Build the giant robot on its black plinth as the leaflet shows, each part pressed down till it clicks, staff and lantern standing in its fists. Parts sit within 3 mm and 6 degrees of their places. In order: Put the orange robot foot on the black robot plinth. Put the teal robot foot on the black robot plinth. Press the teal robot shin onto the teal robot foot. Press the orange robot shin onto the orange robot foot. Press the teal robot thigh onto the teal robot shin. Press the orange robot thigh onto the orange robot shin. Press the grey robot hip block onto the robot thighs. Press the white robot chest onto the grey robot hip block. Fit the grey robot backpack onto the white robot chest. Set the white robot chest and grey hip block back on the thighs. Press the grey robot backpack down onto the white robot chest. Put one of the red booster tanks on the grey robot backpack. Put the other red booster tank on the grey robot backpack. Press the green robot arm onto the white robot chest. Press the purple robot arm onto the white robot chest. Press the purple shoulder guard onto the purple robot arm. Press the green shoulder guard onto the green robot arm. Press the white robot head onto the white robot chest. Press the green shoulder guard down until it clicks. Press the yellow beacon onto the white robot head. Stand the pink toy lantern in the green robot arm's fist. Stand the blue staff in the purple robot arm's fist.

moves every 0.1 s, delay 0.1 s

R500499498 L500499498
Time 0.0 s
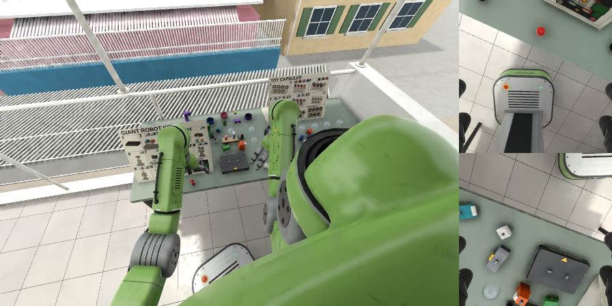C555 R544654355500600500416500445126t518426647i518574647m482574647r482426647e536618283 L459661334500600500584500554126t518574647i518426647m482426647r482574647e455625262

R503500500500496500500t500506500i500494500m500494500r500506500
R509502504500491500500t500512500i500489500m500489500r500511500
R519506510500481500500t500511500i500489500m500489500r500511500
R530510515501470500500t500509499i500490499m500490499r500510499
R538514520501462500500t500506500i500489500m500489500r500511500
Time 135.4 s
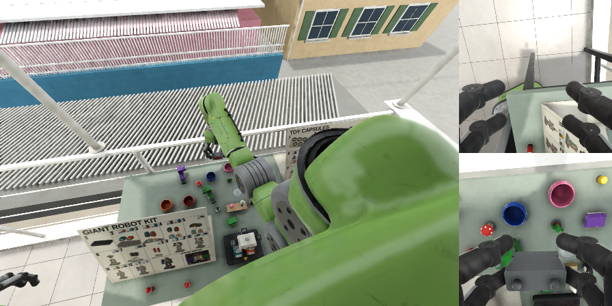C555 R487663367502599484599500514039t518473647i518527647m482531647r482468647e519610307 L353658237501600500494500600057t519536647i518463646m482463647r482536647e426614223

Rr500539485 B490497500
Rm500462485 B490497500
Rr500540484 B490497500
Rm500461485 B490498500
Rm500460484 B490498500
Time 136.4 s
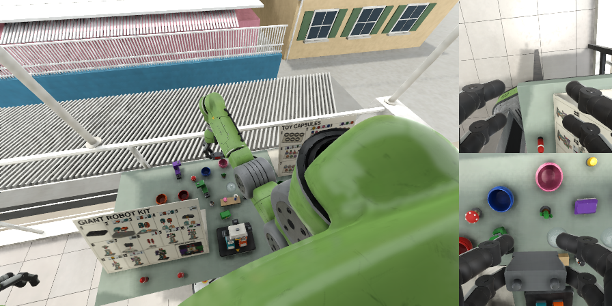C555 R487663367502599484599500514039t518473647i518527647m482531647r482468647e519610308 L352658237501600500494500600057t519536647i518463646m482463647r482536647e426615224

B495499500
B497499500
B498499500
hold
B499500500
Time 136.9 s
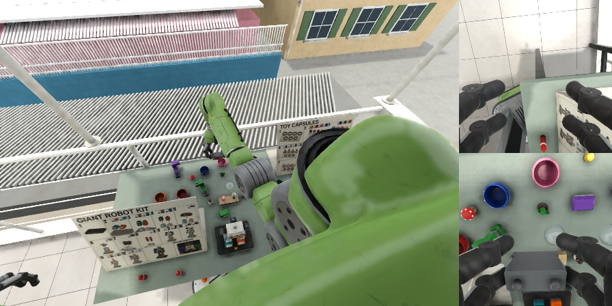C555 R486663367502599484599500514039t518473647i518527647m482531647r482468647e519610308 L352658237501600500494500600057t519536647i518463646m482463647r482536647e425615224

B499500500
B498500500
B496499500
B495499500
B494499500
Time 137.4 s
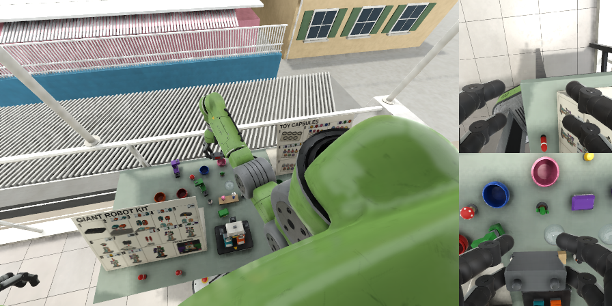C555 R487663367502599484599500514039t518473647i518527647m482531647r482468647e520610307 L353658237501600500494500600057t519536647i518463646m482463647r482536647e426614223

B493498500
B492498500
B492498500
B491498500
B491497500
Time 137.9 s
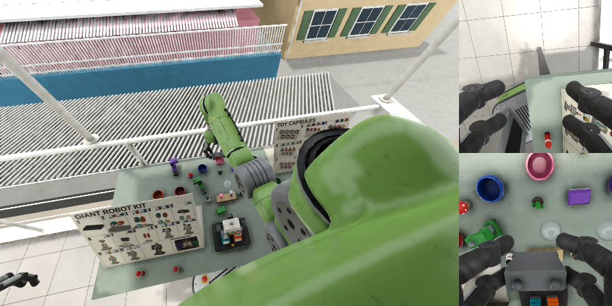C555 R487663367502599484599500514039t518473647i518527647m482531647r482468647e519610307 L353658237501600500494500600057t519536647i518463646m482463647r482536647e426614223

B490498500
B490498500
B490498500
B490497501
B489497501
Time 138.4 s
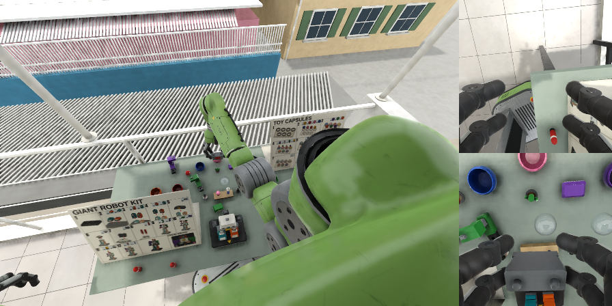C555 R487663367502599484599500514039t518473647i518527647m482531647r482468647e519610307 L353658237501600500494500600057t519536647i518463646m482463647r482536647e426614223

B490497500
B491498499
B491498500
B492498500
B493498500
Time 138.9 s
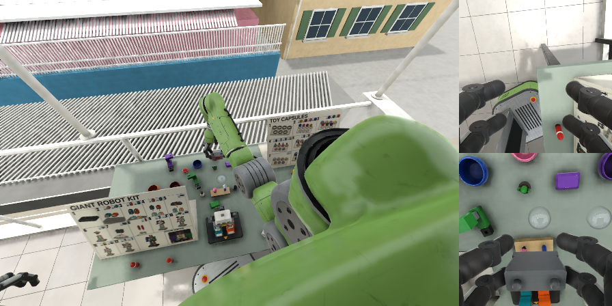C555 R487663367502599484599500514039t518473647i518527647m482531647r482468647e519610307 L352658237501600500494500600057t519536647i518463646m482463647r482536647e425614223

B494499500
B495499500
B496499500
B497499500
B498500500
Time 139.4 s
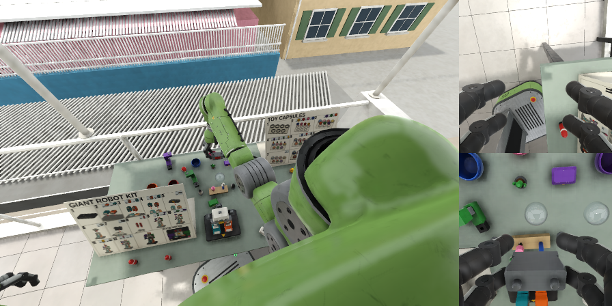C555 R487663367502599484599500514039t518473647i518527647m482531647r482468647e519610308 L352658237501600500494500600057t519536647i518463646m482463647r482536647e425614224

hold
B499500500
B498499500
B497499500
B496499500
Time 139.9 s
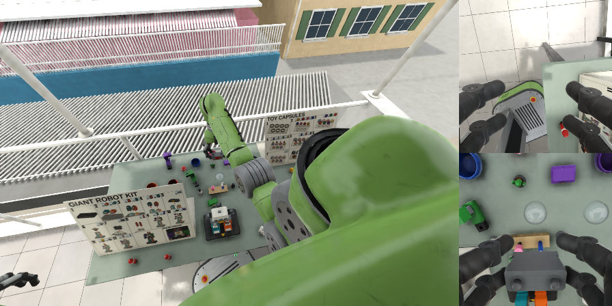C555 R487663367502599484599500514039t518473647i518527647m482531647r482468647e519610307 L353658237501600500494500600057t519536647i518463646m482463647r482536647e426614223

B495499500
B494498500
B493498500
B492498500
B491498500
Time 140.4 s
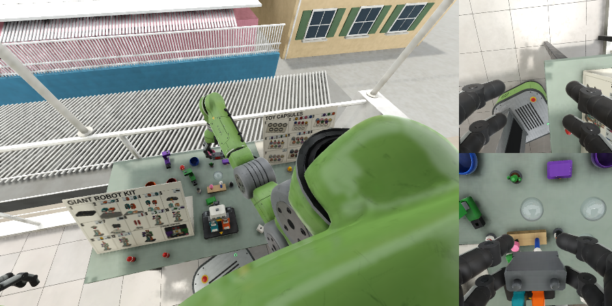C555 R487663367502599484599500514039t518473647i518527647m482531647r482468647e519610307 L353658237501600500494500600057t519536647i518463646m482463647r482536647e426614223

B490498500
B490498500
B490498500
B490497500
B490497500
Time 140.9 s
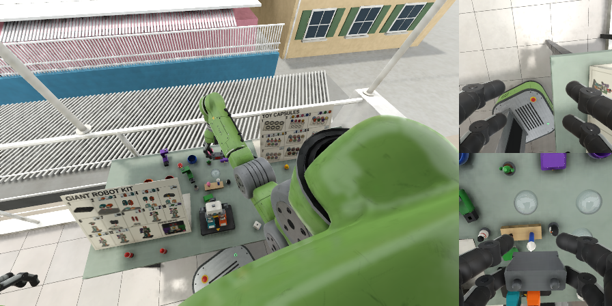C555 R487663367502599484599500514039t518473647i518527647m482531647r482468647e519610307 L353658237501600500494500600057t519536647i518463646m482463647r482536647e426614223

B490498501
B490498500
B490498500
B491498500
B492498500
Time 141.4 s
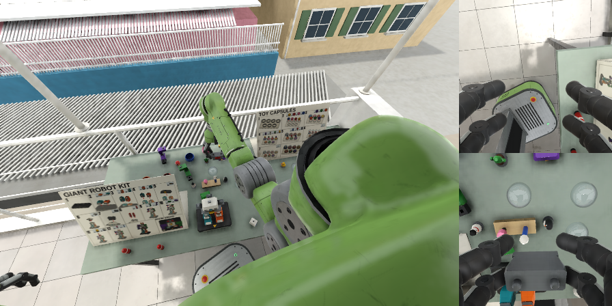C555 R487663367502599484599500514039t518473647i518527647m482531647r482468647e519610307 L353658237501600500494500600057t519536647i518463646m482463647r482536647e426614223

B493498500
B493498500
B494498500
B496499500
B497500500
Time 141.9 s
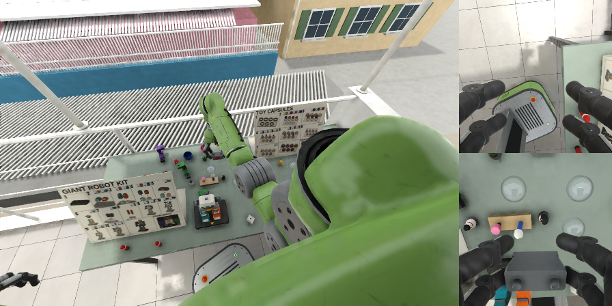C555 R487663367502599484599500514039t518473647i518527647m482531647r482468647e519610308 L352658237501600500494500600057t519536647i518463646m482463647r482536647e425614224

B498500500
hold
B499499500
B498499500
B497499500
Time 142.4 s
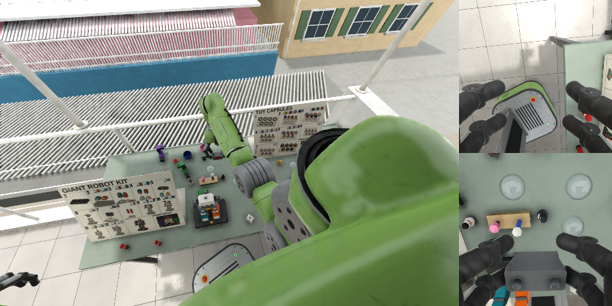C555 R487663367502599484599500514039t518473647i518527647m482531647r482468647e519610308 L353658237501600500494500600057t519536647i518463646m482463647r482536647e426614224

B496499500
B495499500
B494499500
B493499500
B492498500
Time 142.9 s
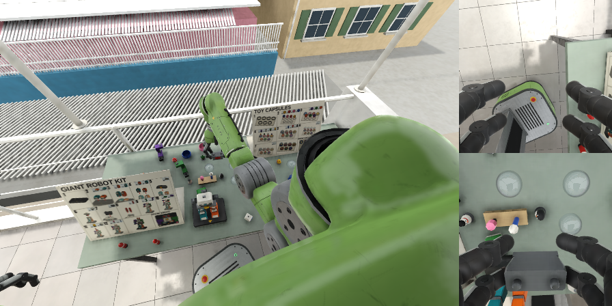C555 R487663367502599484599500514039t518473647i518527647m482531647r482468647e519610307 L353658237501600500494500600057t519536647i518463646m482463647r482536647e426614223

B492498500
B491498500
B490498500
B490497500
B490497500
